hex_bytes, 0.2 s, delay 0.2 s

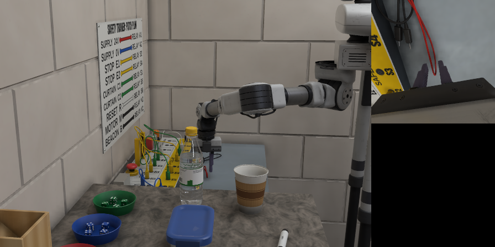R 75 604 1663, 0 100 -4, 100 1 3, 26. Base. Camera 641, 0 25 97, 100 0 0

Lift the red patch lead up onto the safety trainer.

800800800800800800FFF800800800
